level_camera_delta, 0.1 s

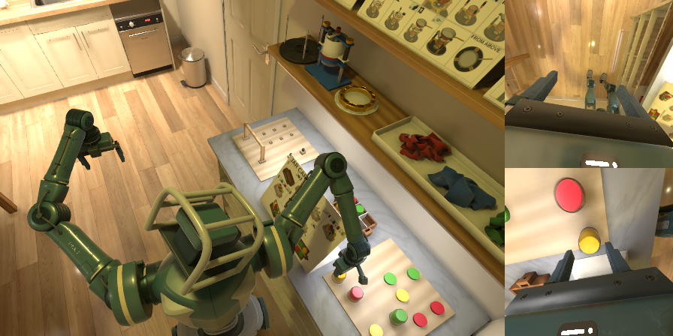R 371 1172 410, 0 100 0, -89 0 -46, 58. L -526 857 692, 0 100 0, 95 0 31, 110. Base. Camera 1274, 1 79 62, 100 -1 0

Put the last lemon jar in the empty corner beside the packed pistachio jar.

R499511501 L500500500 B500500500
